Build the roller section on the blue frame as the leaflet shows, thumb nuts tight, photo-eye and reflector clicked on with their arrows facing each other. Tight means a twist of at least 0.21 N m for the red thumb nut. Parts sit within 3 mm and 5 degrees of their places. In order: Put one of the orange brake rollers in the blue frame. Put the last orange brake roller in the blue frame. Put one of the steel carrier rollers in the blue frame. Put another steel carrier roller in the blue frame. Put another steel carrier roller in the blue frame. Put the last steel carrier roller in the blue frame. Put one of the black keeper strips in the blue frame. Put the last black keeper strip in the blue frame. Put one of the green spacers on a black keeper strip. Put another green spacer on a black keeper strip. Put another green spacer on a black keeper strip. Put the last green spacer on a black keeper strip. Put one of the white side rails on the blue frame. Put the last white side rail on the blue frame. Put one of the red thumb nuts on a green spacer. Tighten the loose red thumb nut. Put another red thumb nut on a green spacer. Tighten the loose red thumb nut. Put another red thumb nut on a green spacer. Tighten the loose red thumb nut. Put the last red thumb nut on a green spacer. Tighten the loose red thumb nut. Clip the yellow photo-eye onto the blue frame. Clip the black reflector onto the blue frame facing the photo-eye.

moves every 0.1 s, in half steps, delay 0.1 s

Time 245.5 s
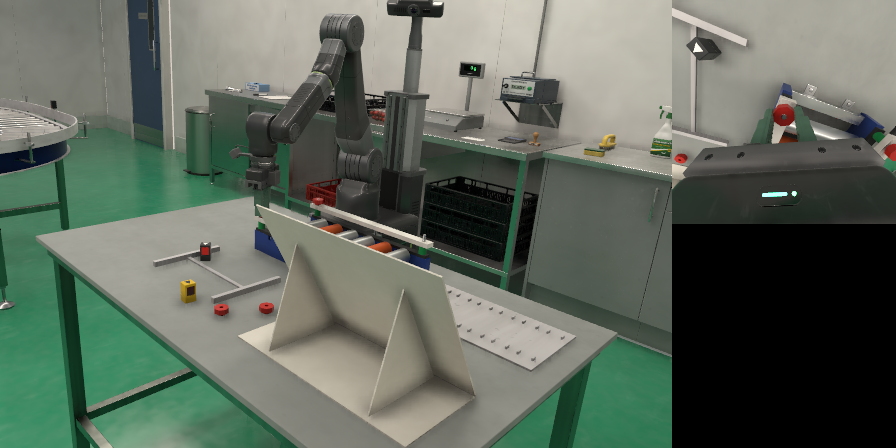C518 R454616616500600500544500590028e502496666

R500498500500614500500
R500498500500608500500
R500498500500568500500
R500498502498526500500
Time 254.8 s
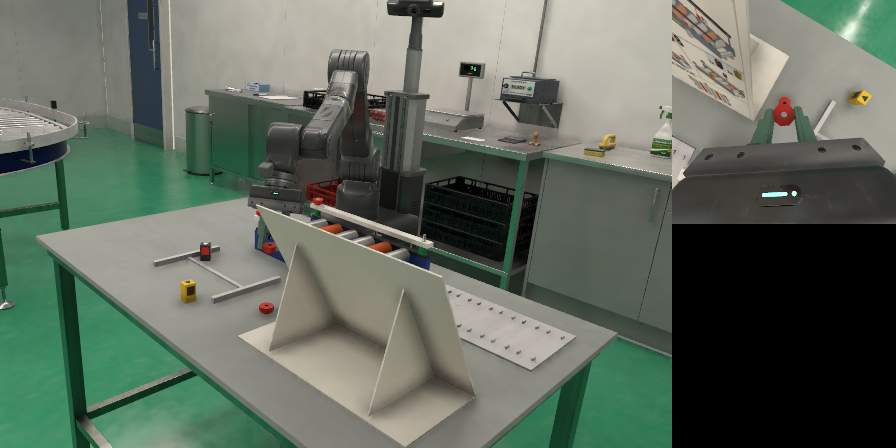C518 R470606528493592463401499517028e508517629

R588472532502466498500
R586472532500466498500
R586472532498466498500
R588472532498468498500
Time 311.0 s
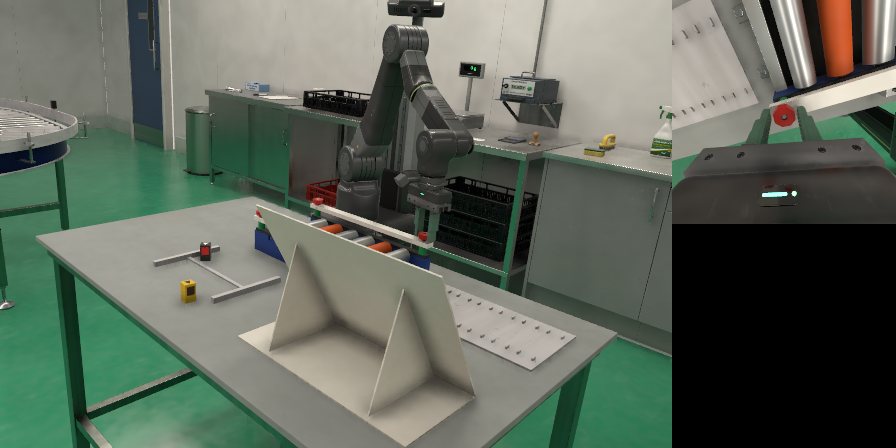C518 R559616582500600500440500580037e545501655

R500498502500388500500
R498498502500388500500
R498498502500386500500
R498500502500386500500
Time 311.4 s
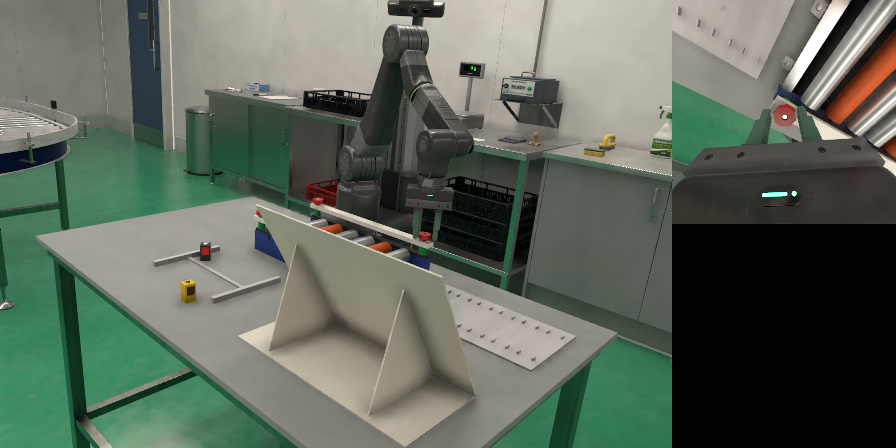C518 R559615582500600500400500506037e545501655

R500500500500388500500
R500498500500388500500
R498498502500388500500
R498498502498388500500
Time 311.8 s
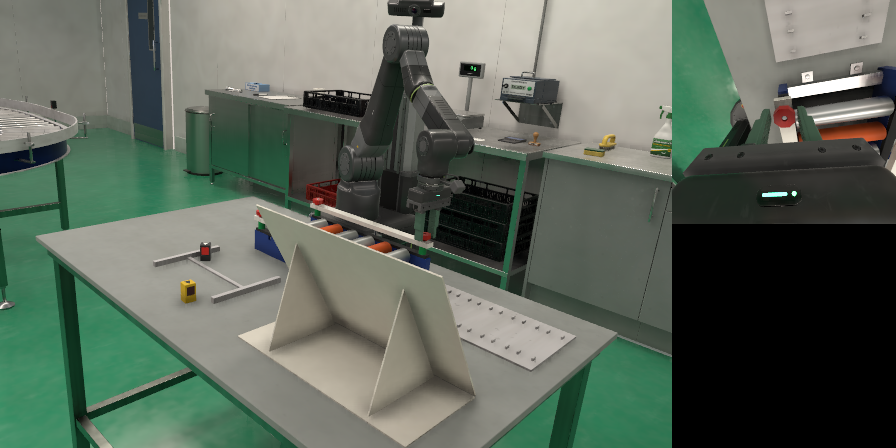C518 R560615582500600500430500429037e545501655

R498500502498386500500
R500500502500386500500
R500500502500388500500
R498498500500388500500
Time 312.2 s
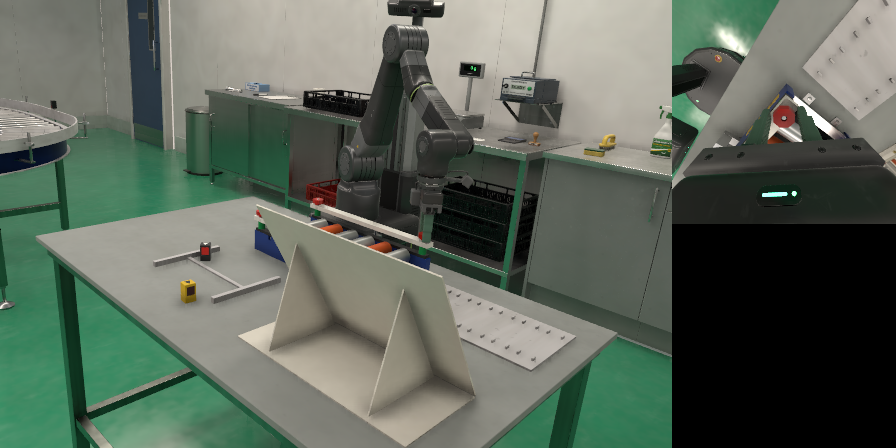C518 R560616582500600500508500400037e545501655

R498498502500398500485
R498498502500440500500
R500498502500480500500
R500498500
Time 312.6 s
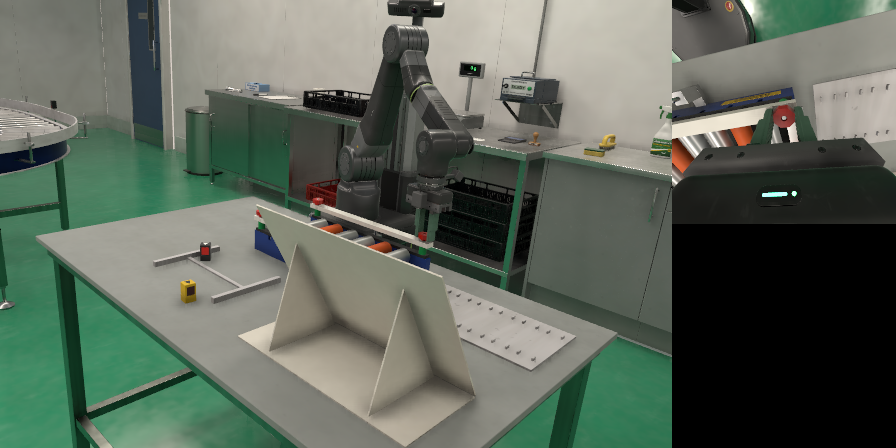C518 R559616582500600500561500421029e545501655

R500498500498512500500
R500498500498552500500
R500498500500592500500
R500498500500610500500
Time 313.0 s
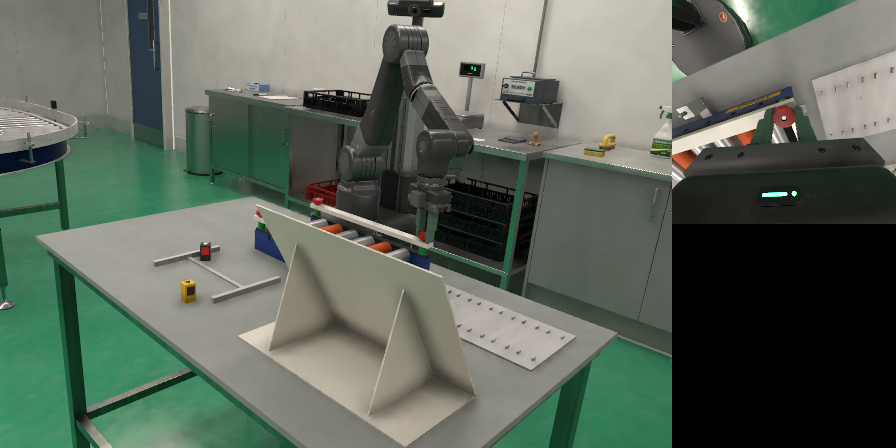C518 R559616582500600500540500408028e545501655

R500498500500614500500
R500498500500614500500
R500498502500614500500
R500498502500614500500
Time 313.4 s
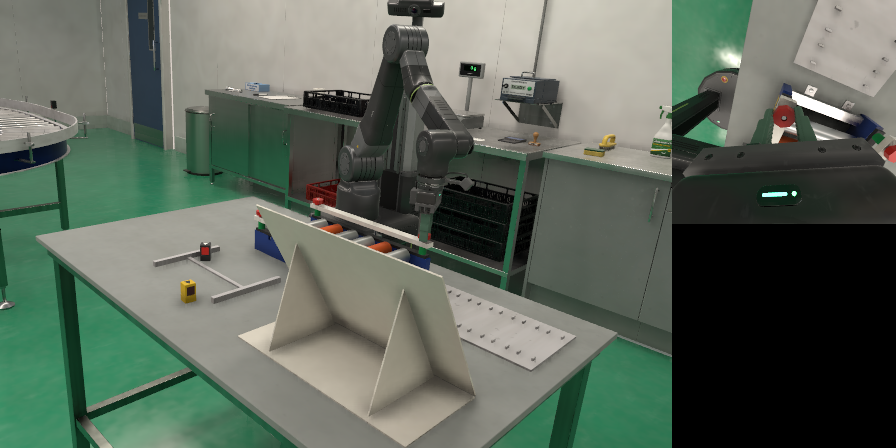C518 R559616582500600500457500410028e545501654

R500498502500614500500
R500498502500612500500
R500498502500612500500
R500498502500614500500
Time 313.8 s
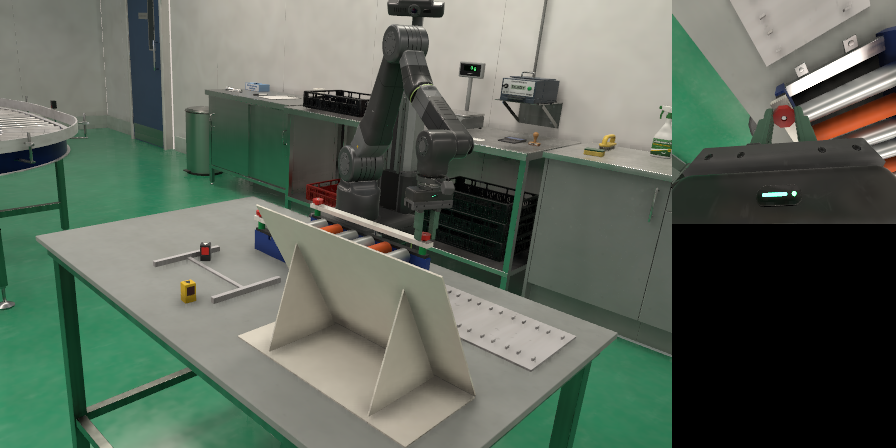C518 R559616582500600500404500474028e545501655

R500498502500614500500
R500498502500612500500
R502498502500612500500
R502498502500614500500
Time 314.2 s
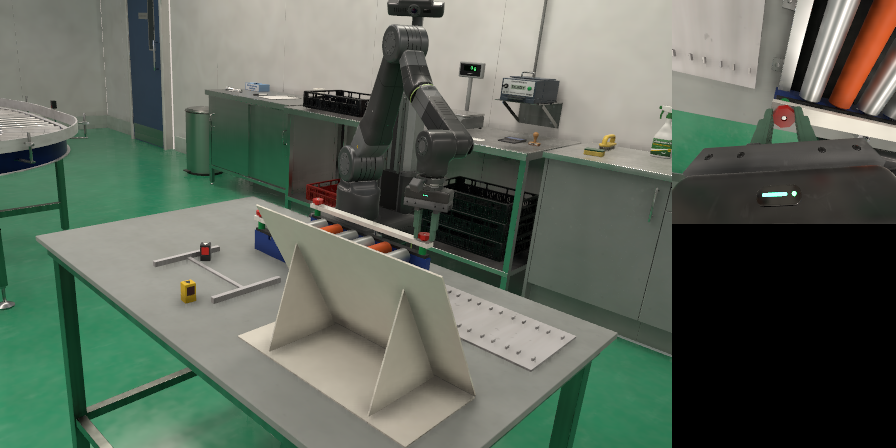C518 R559616582500600500417500556028e545501655

R502496502500614500500
R502496502500612500500
R502496502500612500500
R502496502500612500500
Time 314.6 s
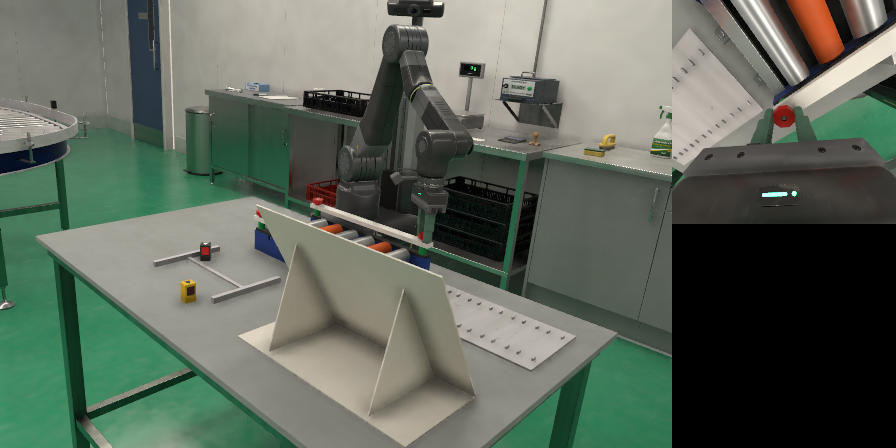C518 R559616582500600500488500599028e545501655

R502496502500614500500
R502496500500614500500
R502496500500602500500
R502496500500560498500
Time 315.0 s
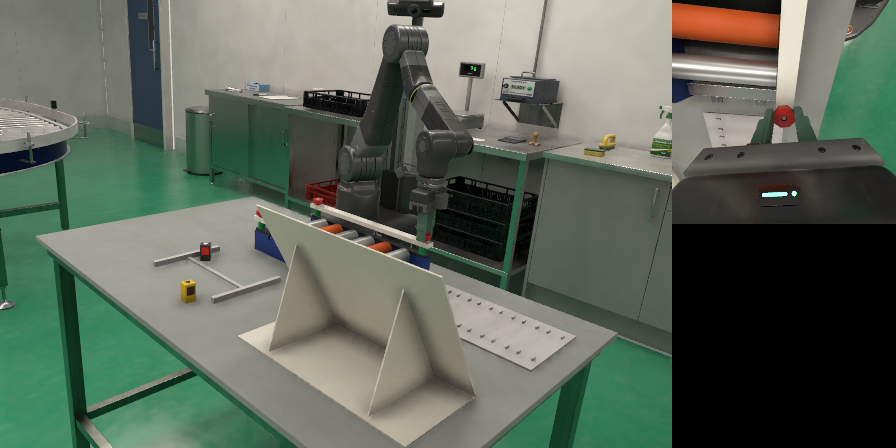C518 R559616582500600500566500575028e545501655

R502496500498520498500
hold
hold
R500498502500500500500
hold
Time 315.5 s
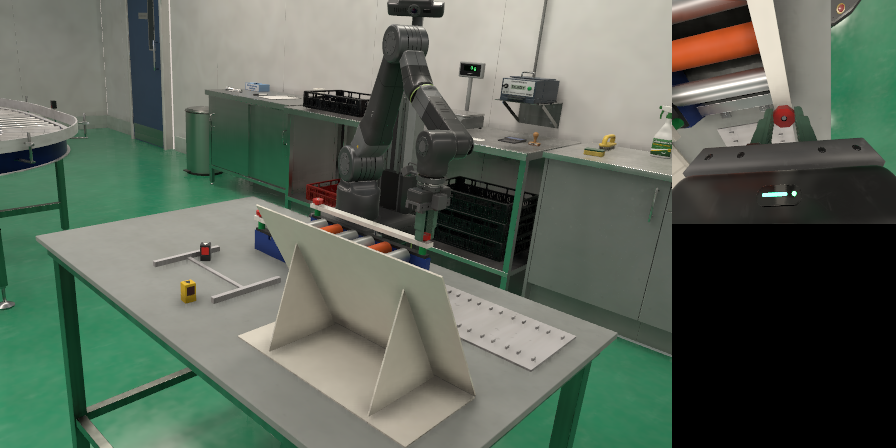C518 R559616582500600500579500562028e545501655

hold
hold
R500498502500500500500
hold
hold
hold
R498498502500500500514
R498498502500500500509
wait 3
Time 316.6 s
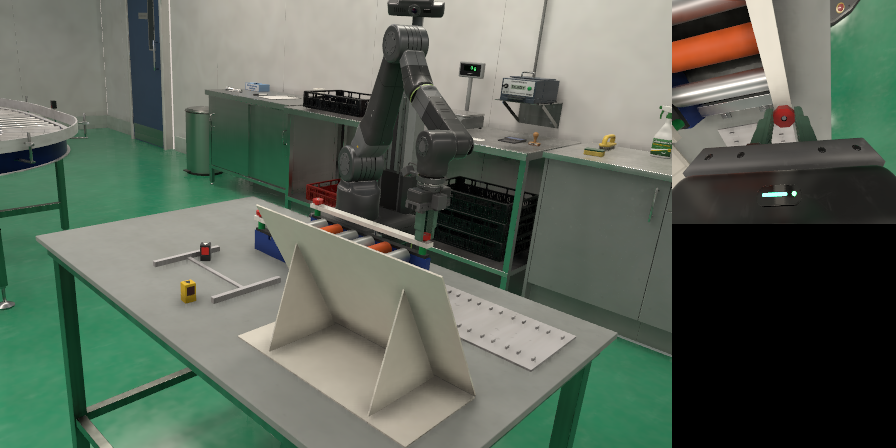C518 R559616582500600500579500561028e545501655

hold
R500500502500498500500
R500498500500464500500
R502498500500418498500
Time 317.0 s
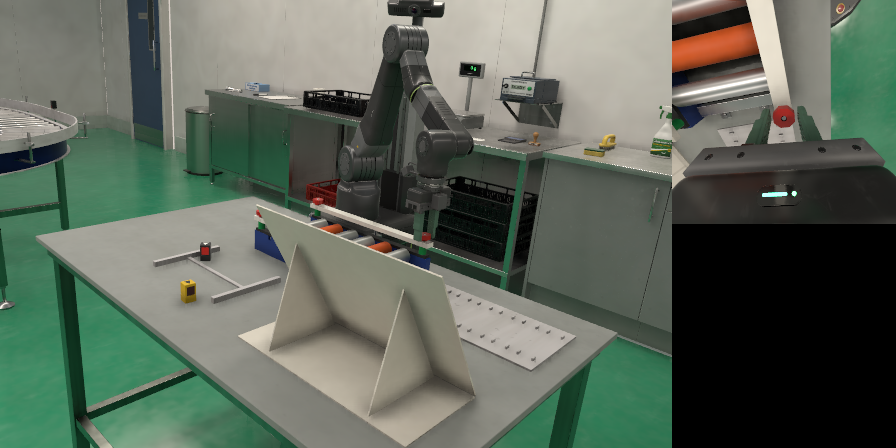C518 R559616582500600500576500564037e545501655

R502498500500392498500
R500498500498388500500
R498498502498388500500
R498498502500386500500
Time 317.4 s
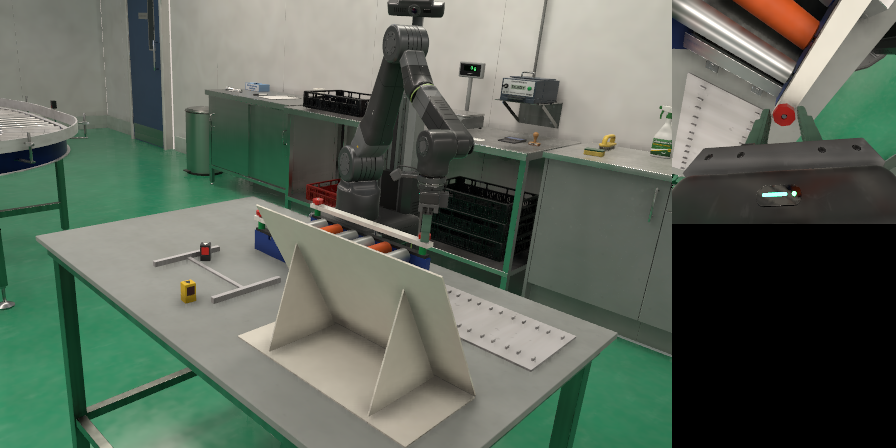C518 R559616582500600500508500600037e545501655

R498498502500386500500
R500500502500388500500
R500498502500388500500
R500498502500388500500
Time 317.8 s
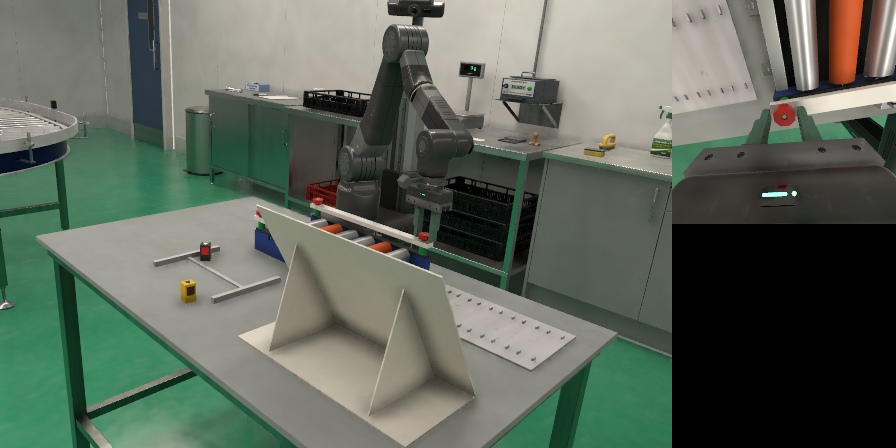C518 R560616582500600500430500571037e545501655

R498498502500388500500
R498500500500386500500
R498500500500386500500
R498498502500388500500
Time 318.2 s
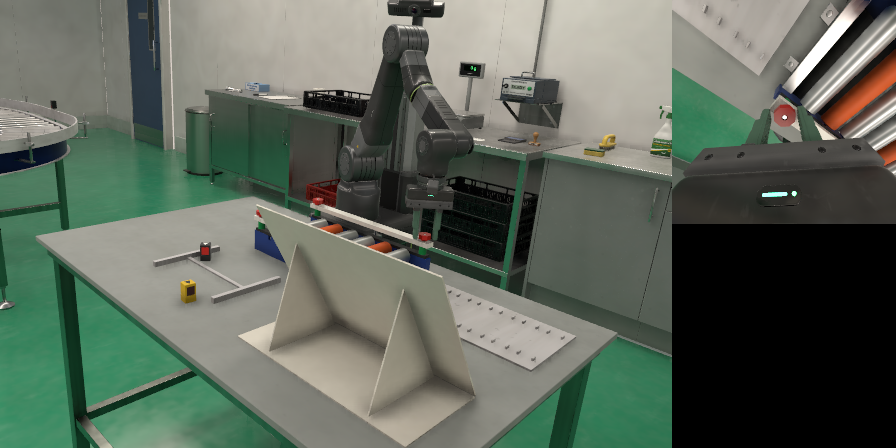C518 R559616582500600500400500493037e545501655

R498498502500388500500
R500498502498388500500
R500500502498386500500
R498498502500386500500
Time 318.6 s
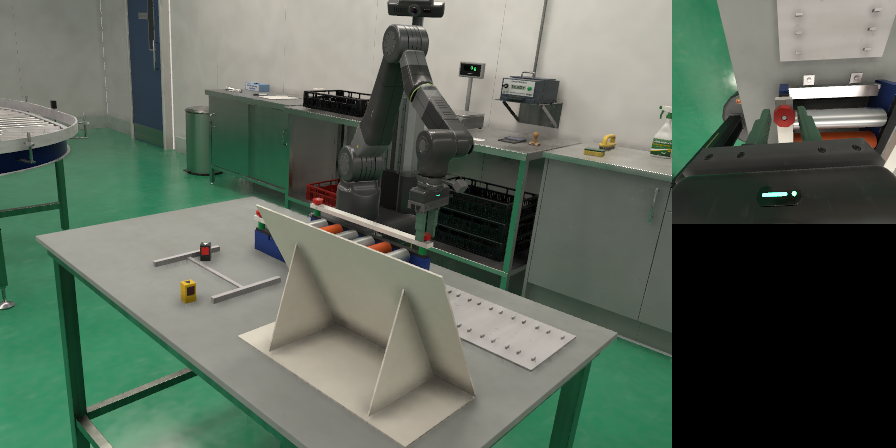C518 R560615582500600500440500420037e545501655

R498498502500388500500
R500500500500388500500
R500500502498388500500
R498498502498388500485
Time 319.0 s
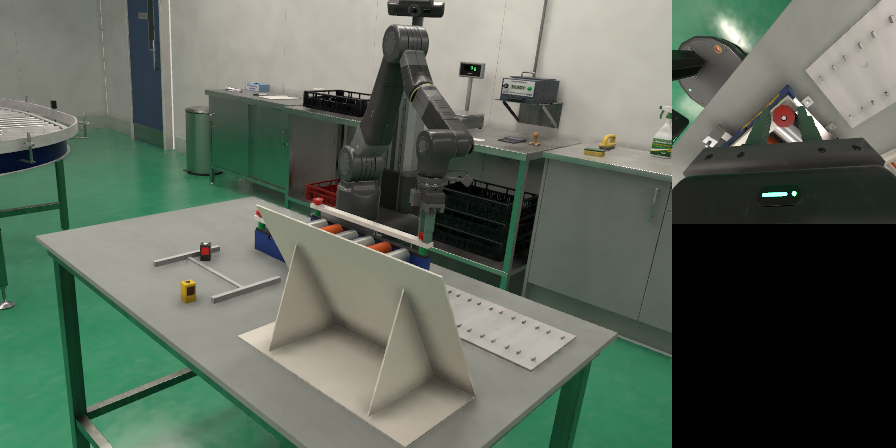C518 R560616582500600500521500402037e545501655

R498498502500420500500
R498500500500466500500
hold
R500498500
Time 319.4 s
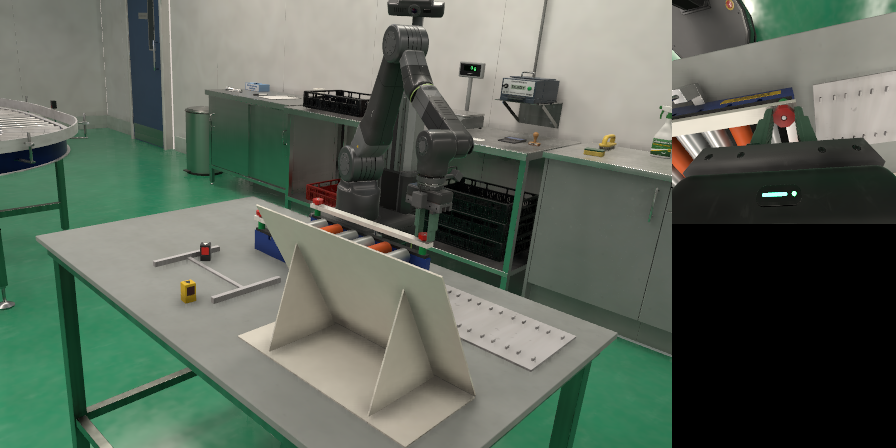C518 R559616582500600500563500422029e545501655

hold
R500498500500502500500
R500498500500536500500
R500498500500582500500
R500498500500606500500
R500498500500614500500
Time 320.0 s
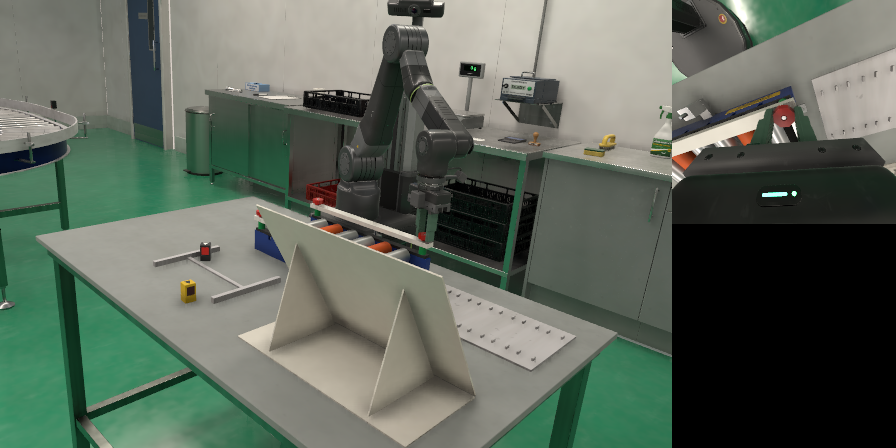C518 R559616582500600500538500407028e545501655

R500498500500614500500
R500498502500614500500
R500498502500616500500
R500498502500614500500
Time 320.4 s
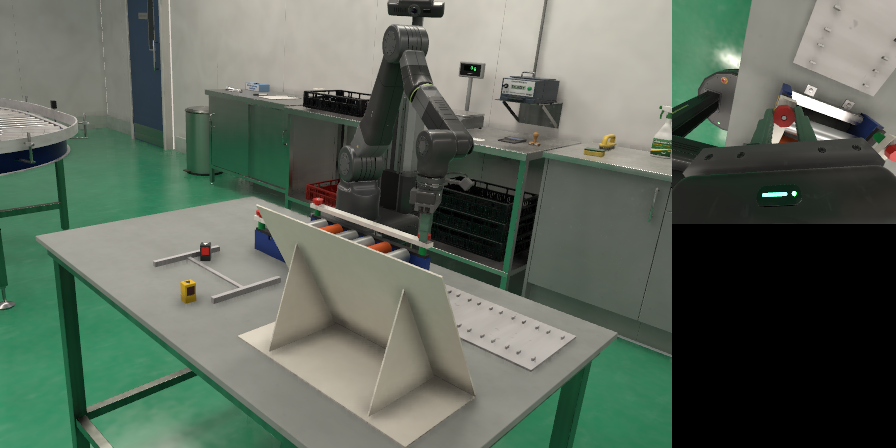C518 R559616582500600500456500410028e545501655

R500498502500612500500
R500498502500612500500
R500498502500614500500
R500498502500614500500
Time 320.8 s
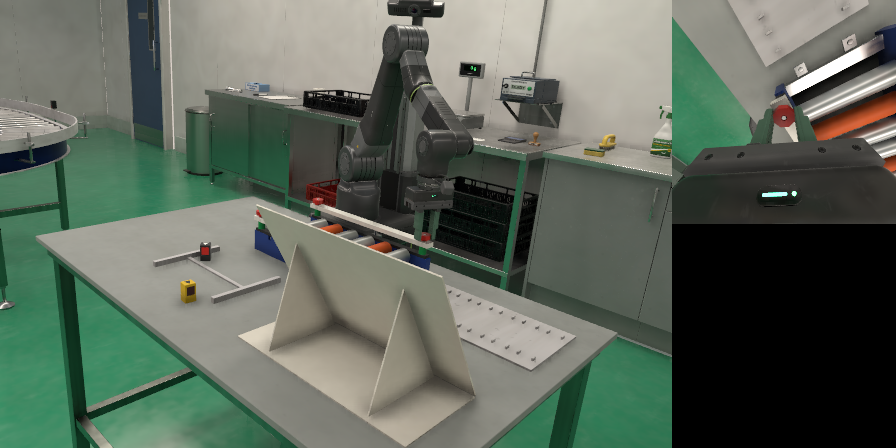C518 R559616582500600500403500475028e545501655

R500496502500612500500
R500496502500612498500
R502496502500614498500
R502496502500614500500
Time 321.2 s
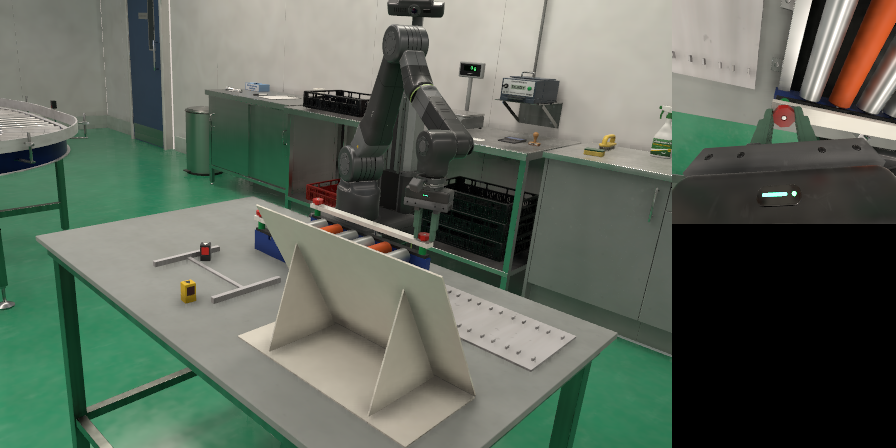C518 R559616582500600500418500557028e545501655

R502496502500612500500
R502496502500612498500
R502496502500614498500
R502496502500614500500
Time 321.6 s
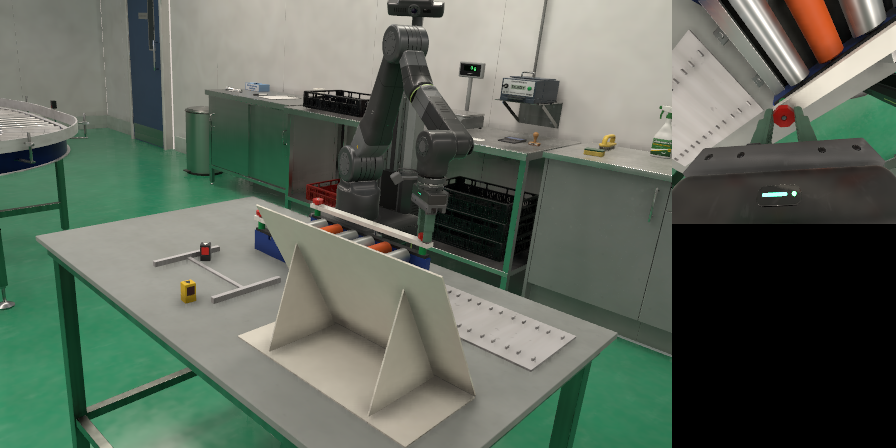C518 R559616582500600500489500599028e545501654

R502496500500612500500
R502496500498610500500
R502496500498580500500
R502496500498534500500
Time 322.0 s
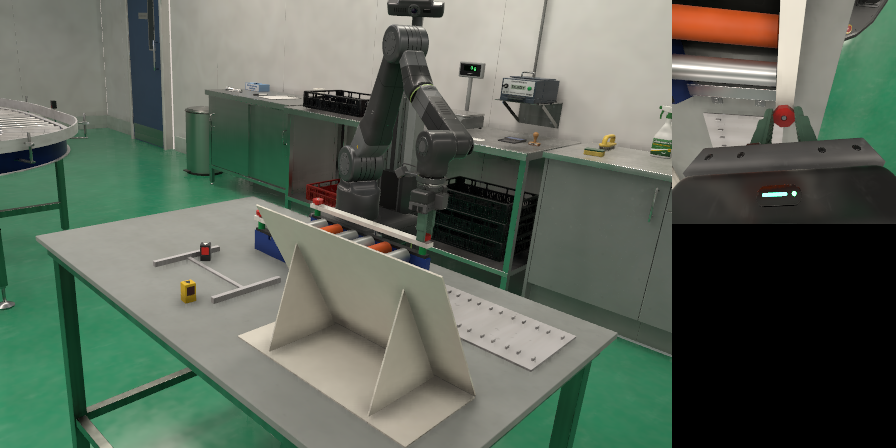C518 R559616582500600500568500574028e545501654

hold
hold
R500498502500500500500
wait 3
R500498502500500500500
hold
hold
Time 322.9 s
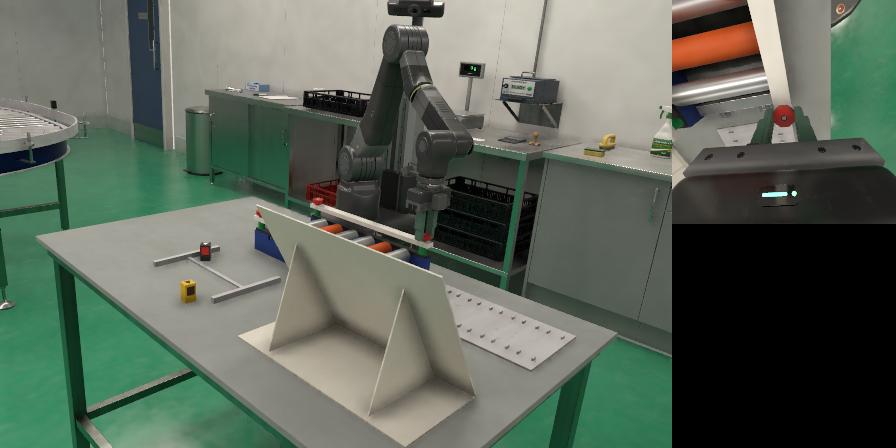C518 R559616582500600500578500562028e545501654

hold
R500498502500500500514
R500498502500500500509
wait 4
R498498502500496500500
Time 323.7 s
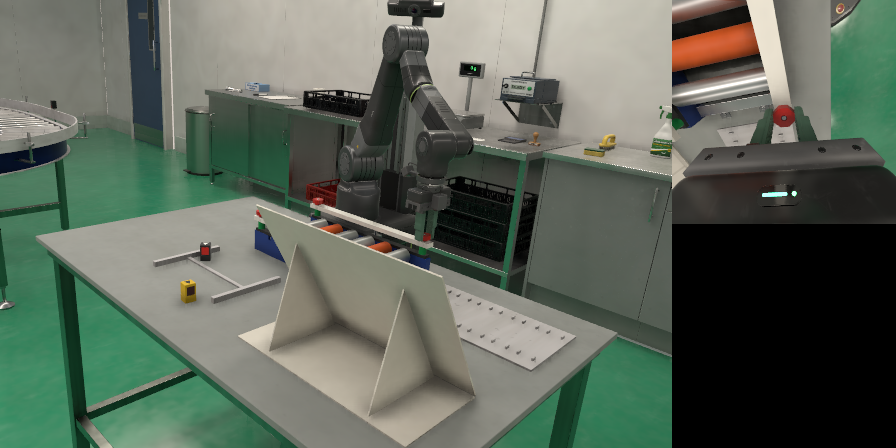C518 R559616582500600500579500562038e545501654

R498498500498460500500
R500498500498414500500
R502498502500392500500
R500498502500388500500
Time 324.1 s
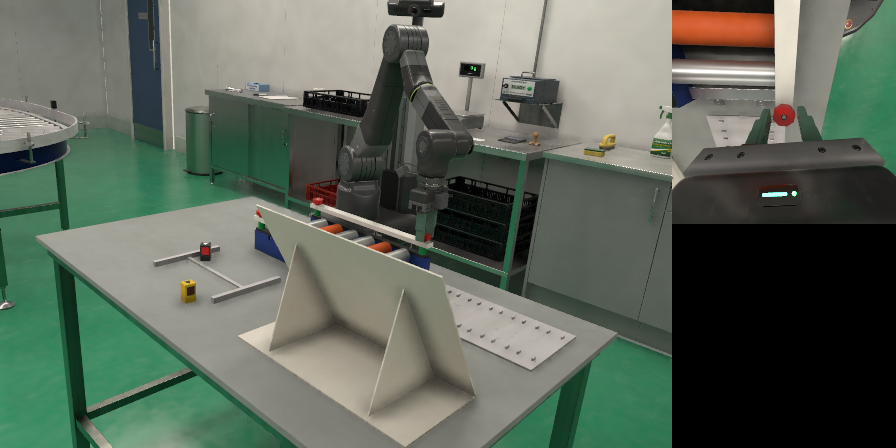C518 R559616582500600500555501584037e545501655

R498498500500388500500
R498498502500388500500
R498500502500386500500
R500500502500386500500
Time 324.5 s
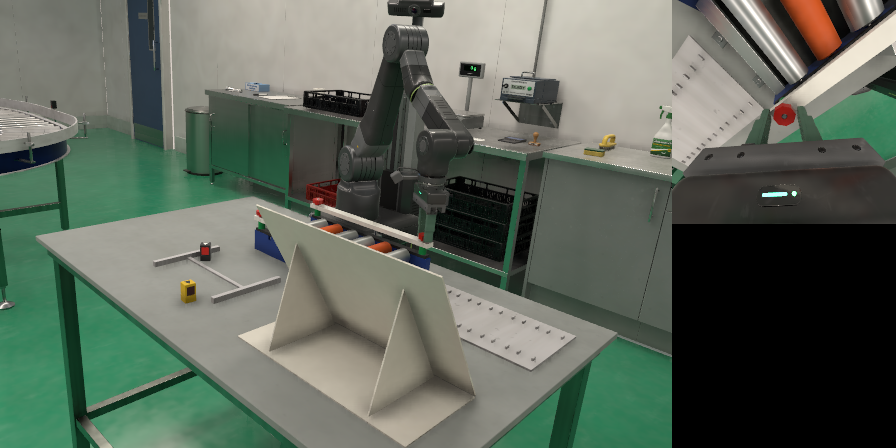C518 R559615582500600500474500596037e545501655

R500498502500388500500
R498498502500388500500
R498498502500388500500
R498500500500386500500
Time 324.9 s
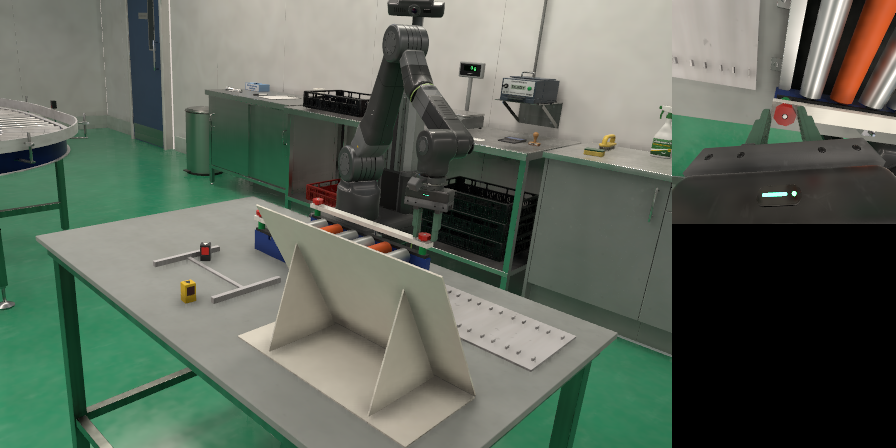C518 R559615582500600500410500543037e545501655

R500500500500386500500
R500498502500388500500
R498498502500388500500
R498498502498388500500
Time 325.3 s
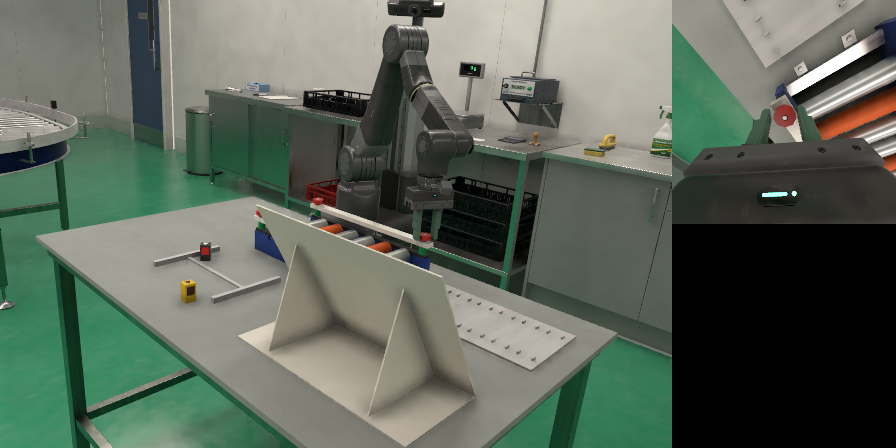C518 R560616582500600500408500460037e545501655

R498498502498388500500
R500498502500386500500
R500500502500386502500
R498500500500388500500
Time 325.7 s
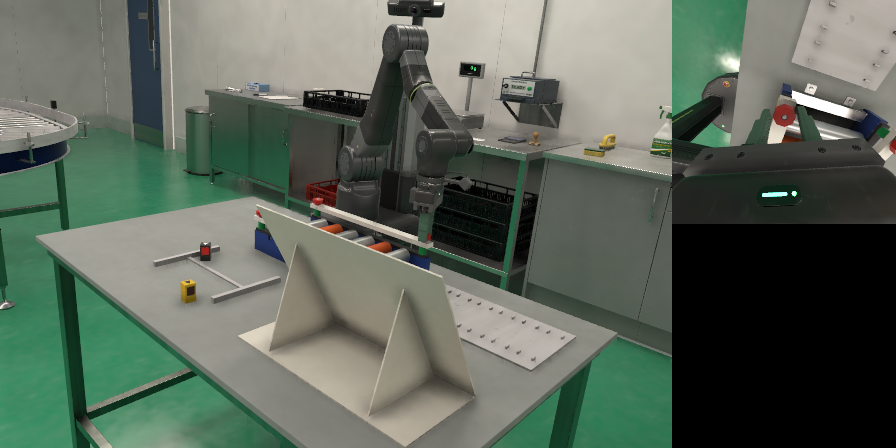C518 R560615582501600500470500404037e545501655

R498498502500388500500
R498498502498390500485
R500498502498426500500
R500498500500470500500
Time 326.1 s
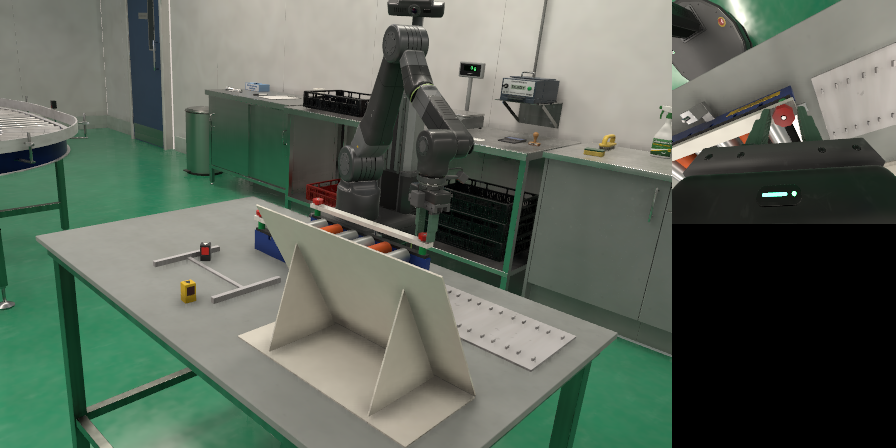C518 R559616582500600500552500415037e545501655

hold
R498500502
hold
R500500500500504498500
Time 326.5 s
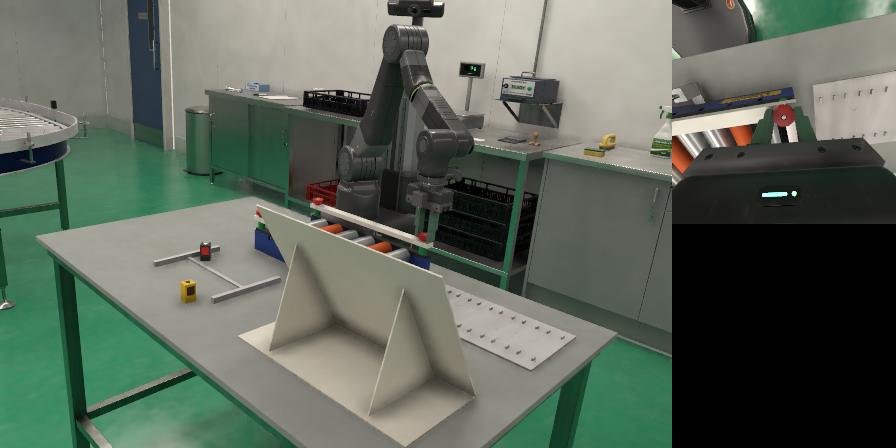C518 R559615582500600500563500422029e545501655

R500500500500540500500
R500500500498584500500
R500500500498608500500
R500500500500614500500
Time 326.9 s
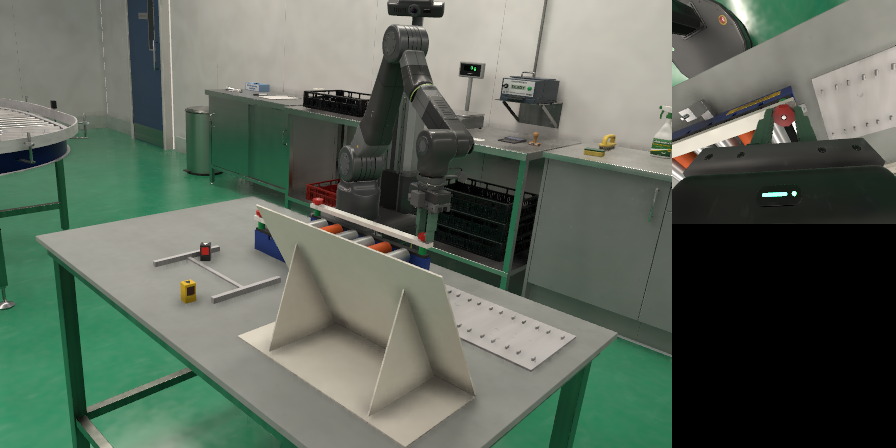C518 R559615582500600500536500407028e545501655

R500500500500614500500
R500500502500614500500
R500500502500614500500
R500500502500612500500
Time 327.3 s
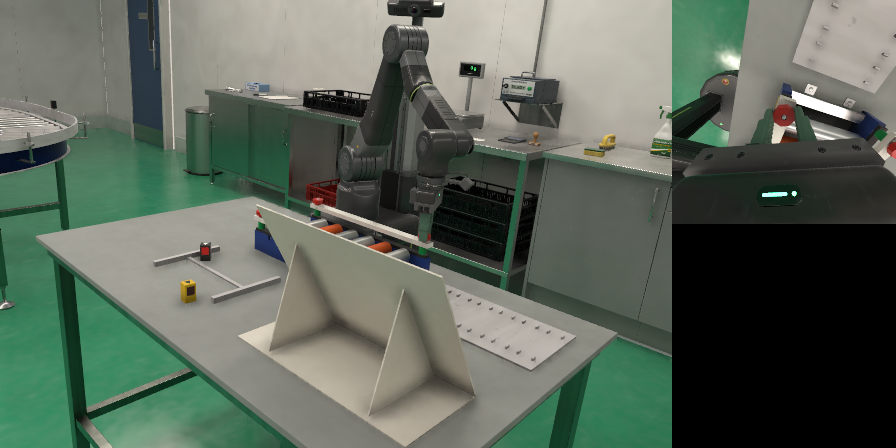C518 R559615582500600500453500412028e545501655

R500500502500612500500
R500498502500614500500
R500498502500614500500
R500498502500614500500
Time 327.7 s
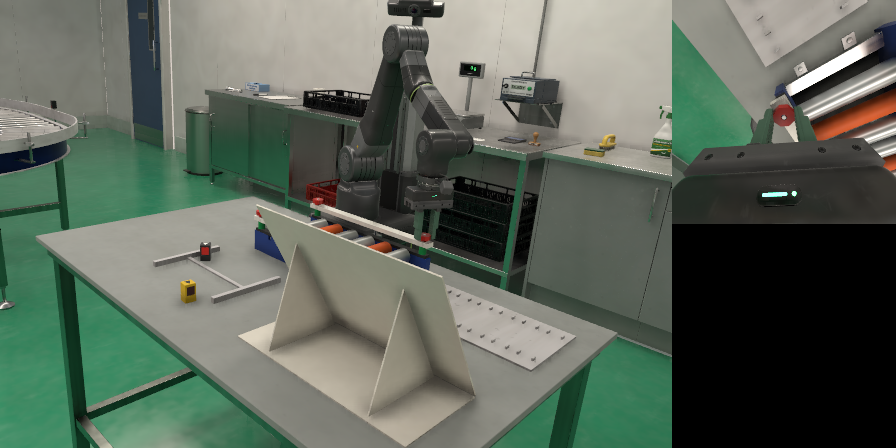C518 R559616582500600500403500477028e545501655

R500498502500614500500
R500498502500612500500
R502498502500612500500
R502498502500614500500
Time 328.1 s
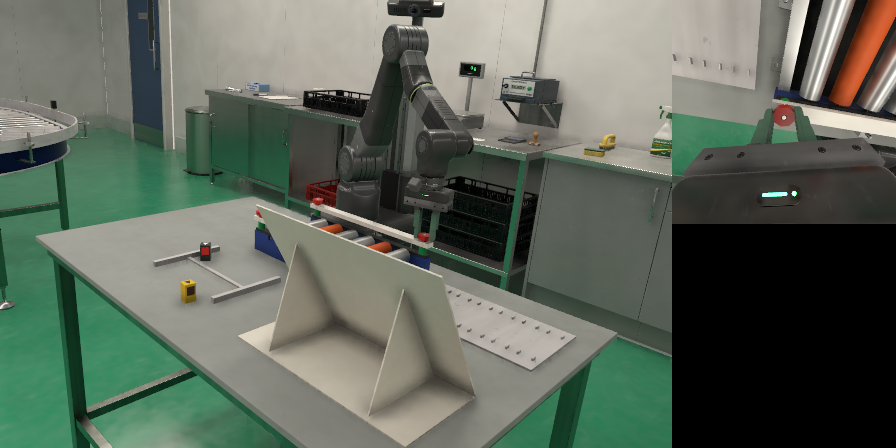C518 R559616582500600500419500559028e545501655

R502498502500614500500
R502498502500614500500
R502498502500614500500
R502498502500614500500
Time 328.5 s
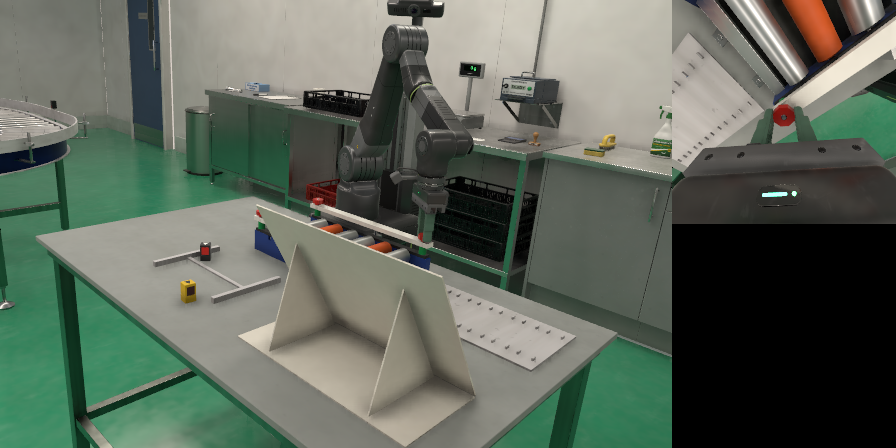C518 R559616582500600500492500600028e545501655

R502498500500612500500
R502498500500610500500
R502498500500576500500
hold
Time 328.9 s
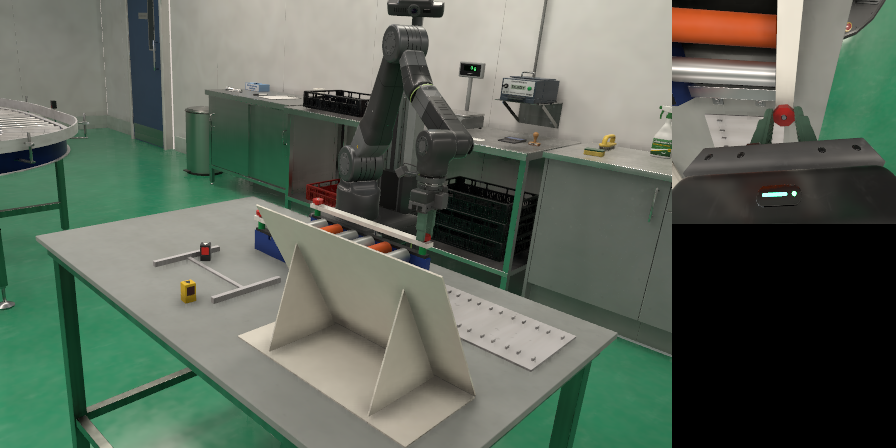C518 R559616582500600500569500572028e545501655

hold
hold
R500498502500500500500
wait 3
R498498502500500500500
hold
hold
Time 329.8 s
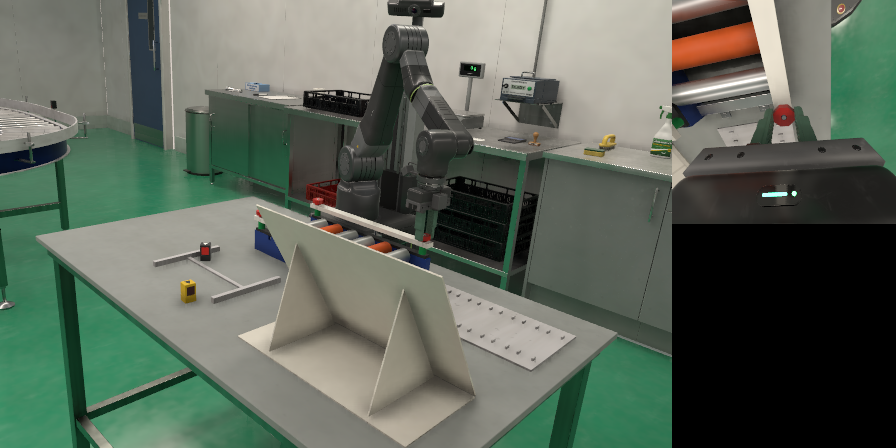C518 R559616582500600500578500562028e545501655

hold
R500498502500500500514
R500498502500500500509
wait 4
R498500502500494500500
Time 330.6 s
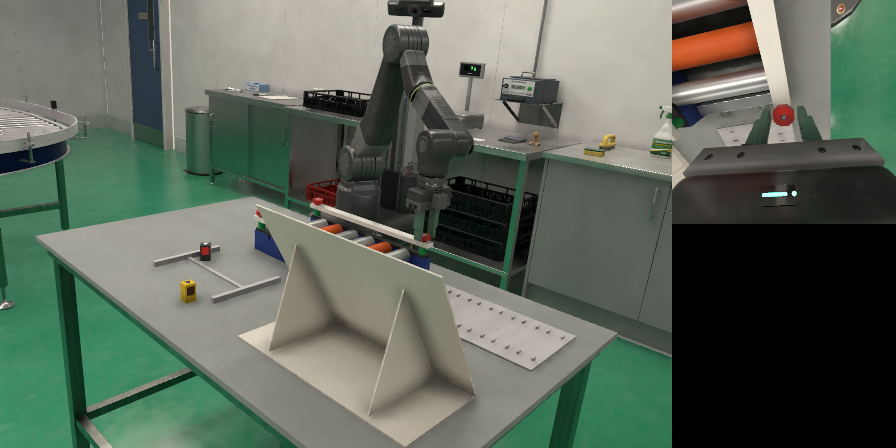C518 R559616582500600500578500562037e545501655

R500500500500456498500
R500498500500414498500
R500498500498392500500
R500498502498388500500
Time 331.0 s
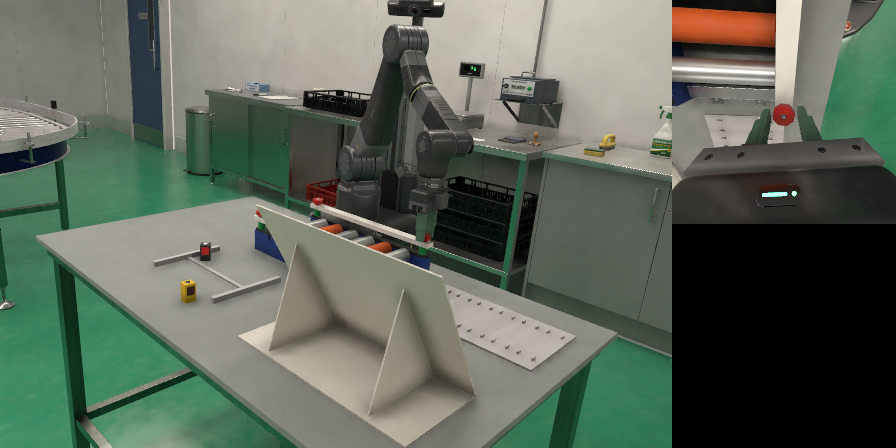C518 R559616582500600500554500584037e545501655

R500498502500388500500
R498498502500386500500
R498500502500386500500
R498500502500388500500
